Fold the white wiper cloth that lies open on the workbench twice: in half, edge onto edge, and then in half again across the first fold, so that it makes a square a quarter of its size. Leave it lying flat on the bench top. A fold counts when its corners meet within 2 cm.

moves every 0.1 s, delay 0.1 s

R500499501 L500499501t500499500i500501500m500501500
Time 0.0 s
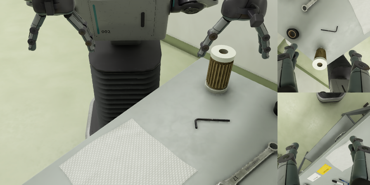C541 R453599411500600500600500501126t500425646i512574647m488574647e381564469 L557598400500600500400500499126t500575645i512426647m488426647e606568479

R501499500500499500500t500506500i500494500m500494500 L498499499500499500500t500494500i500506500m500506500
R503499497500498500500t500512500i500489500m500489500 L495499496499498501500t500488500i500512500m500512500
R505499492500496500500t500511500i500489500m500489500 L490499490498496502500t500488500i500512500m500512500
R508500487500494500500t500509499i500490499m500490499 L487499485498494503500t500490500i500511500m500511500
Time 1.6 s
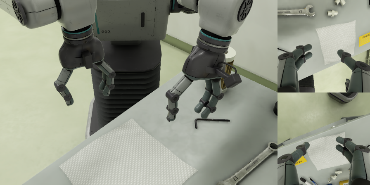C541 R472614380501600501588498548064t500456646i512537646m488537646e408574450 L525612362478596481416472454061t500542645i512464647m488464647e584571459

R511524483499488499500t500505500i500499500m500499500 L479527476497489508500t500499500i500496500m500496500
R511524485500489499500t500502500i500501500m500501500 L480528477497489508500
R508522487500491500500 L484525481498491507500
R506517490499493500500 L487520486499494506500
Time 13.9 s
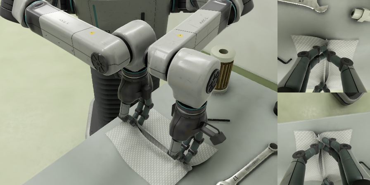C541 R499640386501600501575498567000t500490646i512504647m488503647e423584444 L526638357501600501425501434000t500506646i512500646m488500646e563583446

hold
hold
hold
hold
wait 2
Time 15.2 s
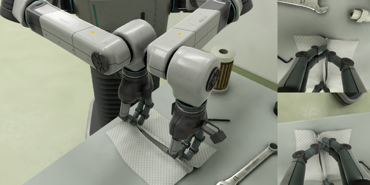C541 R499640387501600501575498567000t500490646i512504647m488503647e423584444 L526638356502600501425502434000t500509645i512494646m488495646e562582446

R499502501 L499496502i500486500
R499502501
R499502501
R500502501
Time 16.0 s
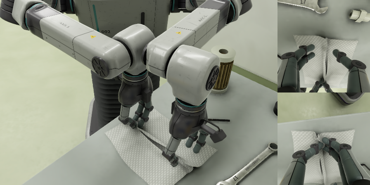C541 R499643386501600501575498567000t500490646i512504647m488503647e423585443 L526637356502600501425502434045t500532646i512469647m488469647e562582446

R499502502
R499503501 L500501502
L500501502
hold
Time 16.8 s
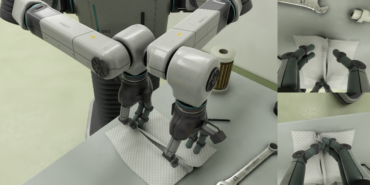C541 R499643386502600501575498567000t500491646i512504647m488503647e422585443 L526638357502600501425502434046t500532646i512469647m488469647e562583446

Rt500475502i500523502m500523502 L500511502t500513500i500487500m500487500
Rt500462501i500538501m500545500 L500508502t500517500i500483500m500483500
Rt500462501i500545500m500544500 L500505502t500518500i500481500m500481500
R499504502t500466497i500539497m500537497 L499503502t500516500i500483500m500483500
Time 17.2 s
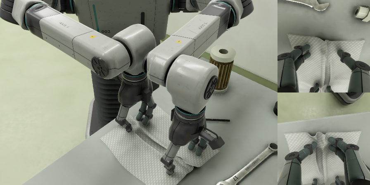C541 R499643386502600501575498567043t500467647i512527648m488529649e422585443 L526643357502600501425502434074t500546646i512455647m488455647e563584445

Rt500475496i500530495m500526495 L499502501t500512499
Rt500481496i500521495m500508498 L499503501500500500500t500509499
Rm500498500 Lt500506499
Rt500503501i500498501m500495502 L500502502500500500500t500505499
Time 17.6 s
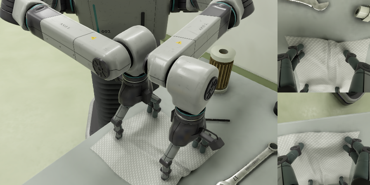C541 R499644387501600501575498567104t500438643i512562644m488557645e423585443 L526643356501600501425501434102t500561645i512442647m488442647e564585445

Rt500515503i500489503m500493502 Lt500503499m500499499
Rt500520503i500485504m500491502 Lt500501500
Rt500519502i500487503m500491501
Lt500499501
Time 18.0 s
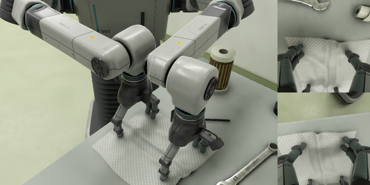C541 R499643386501600501575499567085t500449645i512552646m488550647e422585443 L526643356501600501425501434106t500564644i512441647m488441646e564585445

Ri500495500 Lt500498501
Lt500497501
Rt500504500m500498500 Lt500496501
Rt500503500i500498500 Lm500500501
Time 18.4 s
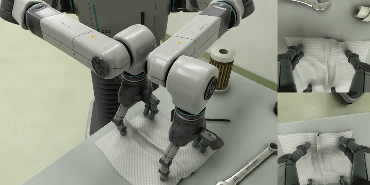C541 R499643386501600501575499567072t500457646i512546647m488546647e423585443 L526643356501600500425501433106t500563645i512441647m488441646e564585446

Rt500504500i500497500m500496500 Lt500496501
Rt500503500m500497500 Lt500495501
hold
Lt500495501m500501500
Li500502500m500502500
Rt500501500 Lt500493501i500505501m500505501
Lt500493501
R500502501500500500500
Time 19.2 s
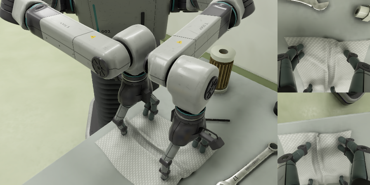C541 R499643387501600501575499567068t500459645i512544647m488544647e422585443 L526643356501600500425501434100t500560646i512442647m488442647e565585446

Lt500497500i500502500m500502500
Lt500499500i500501500m500501500
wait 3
R500497501
R499492501t500499500
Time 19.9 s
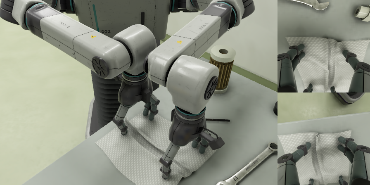C541 R499643387501600501575499567068t500459645i512544647m488544647e423585443 L526643356501600500425501433097t500558646i512444647m488443647e565585446

R497490499499500501500t500498500
R493490496t500497500 L500502502500500500500t500501500
R491495493499500501500
R490500492
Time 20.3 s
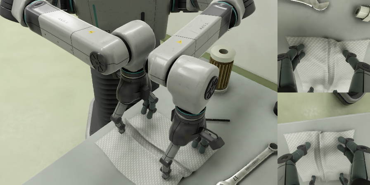C541 R497640385500600500575500567069t500457645i512544647m488543647e423584444 L526643357501600500425501434097t500558646i512444647m488443647e565584446

R493506495
R497508499
R499508501
R499506501
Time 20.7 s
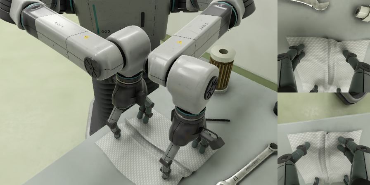C541 R495643383500600500575500567070t500456645i512544647m488543647e422585443 L526643357501600500425501433097t500558646i512444647m488443647e565584446

hold
Ri500499500
hold
hold
R500503501t500494500i500505500m500506500 Lt500501500i500499500m500499500
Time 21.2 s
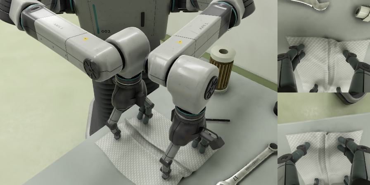C541 R495643383501600500575500567070t500456645i512543647m488543647e421585443 L526643357501600500425501433097t500558646i512444647m488443647e565584446

R501503502t500488500i500512500m500513500 L501503502t500506500i500494500m500494500
Rt500484500i500520499m500521499 L501503503t500511500i500488500m500489500
R502503503t500481500i500527498m500527498 L502503503t500509501i500487500m500488500
R502503504t500488500i500524497m500524497 L502502503t500508500i500490499m500490499
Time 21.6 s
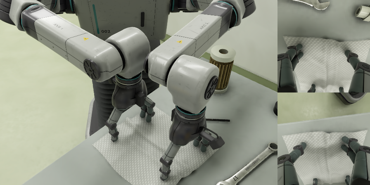C541 R495643383501600500575499566097t500443646i512557646m488557646e421585443 L526643357501600500425501434113t500566646i512436647m488436647e565584446

R502502504t500488499i500518497m500518497 L502502503t500507499i500494499m500493499e497502499
R502501503t500491499m500501500 L502502504i500496499e497501499
R501501502t500493499i500497501m500492502 L502502504m500496499
R501501503t500498499i500490503m500490503
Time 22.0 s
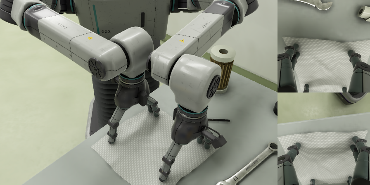C541 R496644384500600499575501567126t500431645i512578644m488577644e422585443 L527643358501600500425500433126t500572645i512429647m488429647e567583447

R501500503t500508501i500492504m500495503 Lt500501499
R501501503t500514502i500493503m500494503 Lm500500499
R501501503t500516502i500492503m500492503 Lm500501500
R502502503t500512502 Li500499499
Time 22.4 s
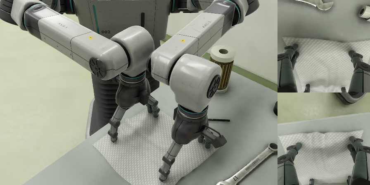C541 R497643385500600500575500566117t500436645i512571647m488570647e422585443 L527644358501600500425501433126t500574644i512428646m488428646e567583447

R502503503i500494502 Lt500499501m500502501
R502503503 Li500500499
R502503503 Lt500498501i500501500m500502501
Lt500497501m500502501
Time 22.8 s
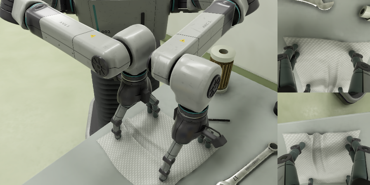C541 R498643386500600499575500567106t500443647i512566648m488565648e422585443 L527644358501600500425501433126t500574644i512428646m488428646e567583447

R501504502 Li500501501m500503501
Rt500501500i500500499m500500499 Li500501501
Rt500499499i500501499m500501499 Lt500497502
Rt500498499i500502499m500502499 Lt500496502i500502501m500503501
Lm500503501
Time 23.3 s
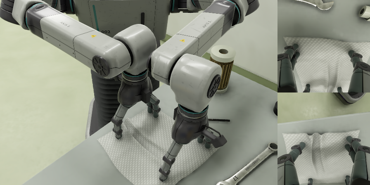C541 R498643386500600500575500567104t500443647i512565648m488564648e423585443 L527644358501600500425501434126t500573645i512429646m488429646e567583447

Lt500496501
Rt500499500 Lt500496501
R499502501500500500500t500498500i500501500m500501500 Lt500499501i500498500m500499501
R498501500502500498500 Lt500500501i500497500
R497499499504500496500 Lt500501501m500498501
R495499497504500496500 Li500498500m500499500
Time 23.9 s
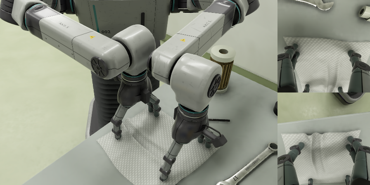C541 R498643386501600500575499567109t500441646i512568647m488566647e422585443 L527643358501600500425500434126t500572646i512428647m488428647e567583447

R493499495504500496500t500492499i500498499m500500499 Lt500501500
R492500494t500490499 Li500501500
R491500493502500498500t500490499 Li500501500
R491501494t500494500 L500502502t500501499m500499499
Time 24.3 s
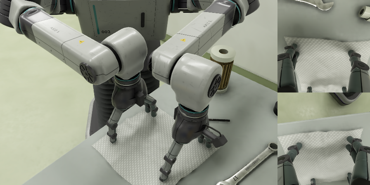C541 R496642384506600505574493566116t500433645i512566647m488566646e421587442 L527643358500600500425500434126t500573646i512426647m488427647e567583447

R491501494 Lt500502499
R491501494
R491501495 L500502501m500498500
R492501495t500501500
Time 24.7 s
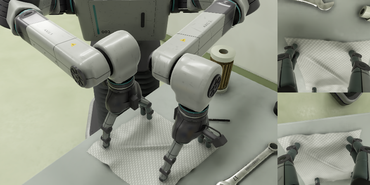C541 R493642381506600505574492566119t500430645i512566646m488566646e420588442 L528643358501600500425500433126t500574645i512427646m488428647e567583447

R494501496
R496501498
Rt500500499 Lt500500501m500498499
hold
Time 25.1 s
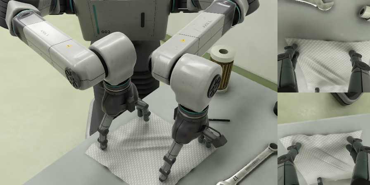C541 R491642380506600505574492567116t500432646i512566646m488566646e419588442 L528643358501600500425501434126t500574645i512427646m488427647e567583447

hold
Rt500499500 Lt500499500
hold
R499499501t500505500i500494500m500494500 L500500501t500495500i500506500m500505500
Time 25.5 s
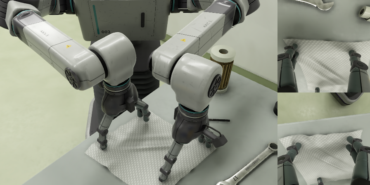C541 R491642379506600505574492567116t500433645i512566646m488566646e419588442 L528643358500600500425500434126t500575646i512426646m488426647e567583447

R499496501t500511500i500488500m500488500 L500497502t500490500i500511500m500511500
R499493501t500512500i500487500m500487500 L500494502t500488500i500512500m500512500
Rt500509500i500487500m500487500 L500494502t500489500i500512500m500511500
R499495503t500506500i500487500m500487500 L500495502t500492500i500512500m500511500
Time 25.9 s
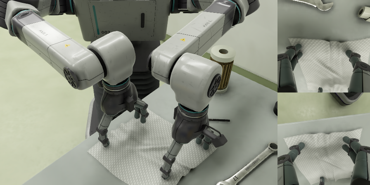C541 R491641379506600506574492566094t500443645i512554646m488555646e419588442 L527642358501600500425501434110t500565646i512438647m488437647e567583447

R499497503t500505500i500487500m500487500 L500496502500499500500t500494500i500512500m500511500
R499496501t500505500i500487500m500487500 L500495502t500494500i500512500m500511500
R500496501499499500500t500508500i500495500m500495500 L500495501500499500500t500494500i500512500m500511500
R500496501499499501500t500509500i500495500m500495500 L500494501t500493500i500512500m500512500
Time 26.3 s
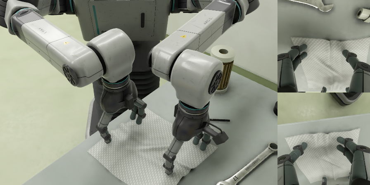C541 R491639379506600506574491566073t500449645i512539646m488540646e419588442 L528641358501600500426501433088t500556646i512452647m488450647e567582447

R500495502499498501500t500510500i500497500m500496500 L499494502500499500500t500492500i500511500m500512500
R499494502t500510500 L499493502t500491500i500505500m500510500
R500494502499499501500t500502500i500498500 L499493501500498499500t500491500i500504500m500505500
R500494501499499501500t500504500i500494500m500494500 L499493501t500491500m500503500
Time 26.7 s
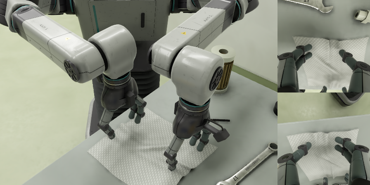C541 R491638380505600505573493568058t500461645i512536646m488536646e419587443 L528639358501600500427501432067t500547646i512463647m488463647e566581447

R500495501499498501500i500499500m500499500 L499493501500499500500t500491500
R500495502t500504500i500498500m500498500 L499493501500499500500t500500499i500503500m500503500
R500494502499499500500t500502500i500502500m500502500 L499493501500498500500t500499500i500501500m500501500
R500494502499499500500 L498493500t500499500
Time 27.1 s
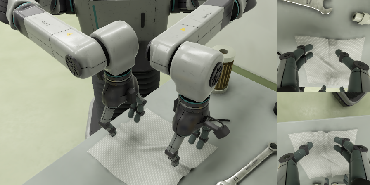C541 R491636379504600504572495569053t500463645i512533646m488533646e420586443 L527636358501600501428501431057t500539646i512465647m488465647e565581447

R499494501499499501500 L498493500500499500500t500493499i500503499m500503499
R500495502500498501500 L497493500500499500500t500496500i500499500m500499500
R500494502500498501500 L498494499i500499500m500499500
R501494502499499501500 L498495499500499500500
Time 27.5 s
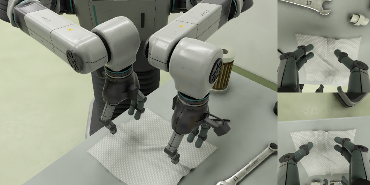C541 R491634380503600503570496571053t500464645i512535646m488535646e421585443 L526634357501600501430501429052t500536645i512467646m488467646e563581447

R501495502 L498496499
R501496502499499500500 L497496500500499500500
R500496502 L497497500500499499500
R501496502 L498497500
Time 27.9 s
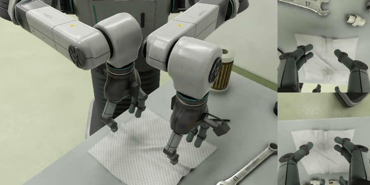C541 R492633380502600502569497572054t500464645i512535646m488535646e422584444 L526633356501600501430501428054t500536646i512465646m488465647e560582446

R501498502500499501500 L498498500500499500500
hold
hold
hold
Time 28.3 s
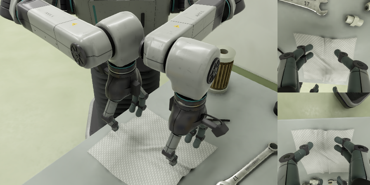C541 R492632380501600502569498573054t500464645i512535646m488535646e423583444 L525632355501600501431502427054t500536646i512465646m488465647e557583446

hold
hold
L500499503
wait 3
R499501501500502500500t500505500i500495500m500495500 L499501502500501500500t500495500i500505500m500505500
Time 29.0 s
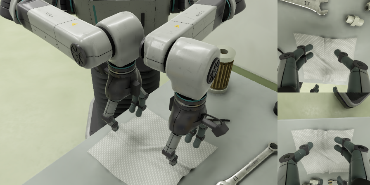C541 R492632380501600502568498573054t500464645i512535646m488535646e423583444 L525632355501600501431502427054t500536646i512465646m488465647e558582446

R500504501500503500500t500510500i500490500m500490500 L498504502500503500500t500489500i500510500m500511500
R500508501500504499500t500512500i500488500m500488500e502505498 L497508502500504500500t500488500i500512500m500512500
R500510500500505499500t500502500i500498500m500498500e502506498 L497510501500505499500t500498500i500501500m500501500
R499510500500505500500t500506499i500496499m500496499e503507498 L498511501500505499500t500495498i500504499m500504499
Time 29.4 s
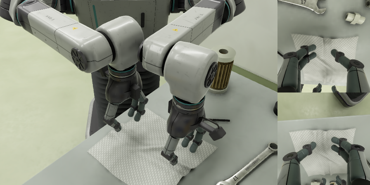C541 R493634380502600502571497570038t500472645i512527646m488527646e422584444 L524634355501600501429502430037t500527646i512473647m488473647e558583445

R500511501500505500500t500503500i500497500m500497500 L498511502500505500500t500497500i500502500m500503500
R500508501500504500500i500497500m500497500 L499508502500504500500t500495500i500505500m500505500
R499508502500504500500t500501501i500500501m500500501 L499508503500504500500i500504500m500504500
R499507501t500501500i500499500m500499500 L498507502t500498500i500501500m500502500
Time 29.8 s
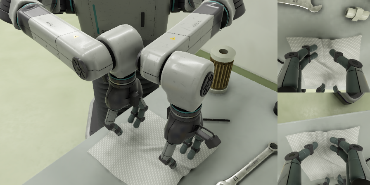C541 R493639380502600502576497565029t500477645i512523646m488523646e422585443 L523639355502600502424503435028t500522645i512477646m488478647e558585445

R499506501t500505498i500496499m500497499 L500505502t500495498i500504499m500504499
R500505501t500500499i500498500m500498500 L499505502t500501500i500501500m500501500
R499504501t500499500 L500505502t500501500
R499504501 L500505502
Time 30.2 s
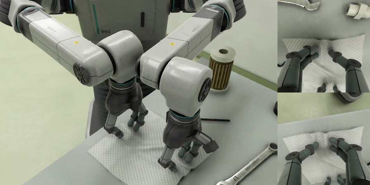C541 R493642379502600502577497564025t500479644i512521646m488522646e421586443 L523642354502600502423503436022t500519644i512479646m488480646e559586444

R499504501 L500503502
Rt500499501 L500503503t500501501m500499500
hold
hold
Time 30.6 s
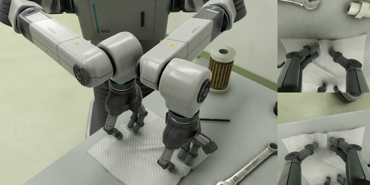C541 R492643379502600501577497564027t500478645i512522647m488522647e421587443 L523643355502600501423502436025t500521645i512479646m488480646e559586444

Rt500498501 Lt500501501
Rt500501501i500497500m500497500 Lt500499501i500502501m500502501
R500502502t500503501i500495500m500495500 Lt500496500i500504500m500504500
Li500505500m500505500
Rt500504500i500495500m500495500 Lt500495500i500505500m500505500
Rt500504500i500495500m500495500 Li500505500m500505500
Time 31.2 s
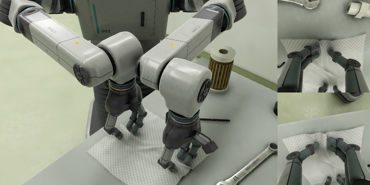C541 R492643379502600501577498564020t500480645i512518647m488518647e421587443 L523643355502600501423502436019t500518645i512482646m488482646e559587444

Rt500504500i500495500m500495500 Lt500497500i500505500m500504500
Rt500504501i500495500m500495500 Lt500496500i500505500m500504500
Rt500503501i500495500m500495500 Li500504500m500504500
Rt500503501i500495500m500495500 Lt500497501i500504501m500504501
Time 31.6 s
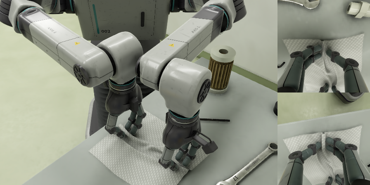C541 R492643379502600501577498564011t500485645i512513646m488513647e421587443 L523643355502600501423502436011t500515645i512487646m488487646e559587444

Rt500504500i500495500m500495500 Lt500497501i500504501m500504501
Rt500504500i500495500m500495500 L500503501t500497501i500504501m500504501
Rt500504500i500495500m500495500 Lt500496500i500505500m500505500
Rt500499500i500494500m500494500 L500503502t500495500i500505500m500505500
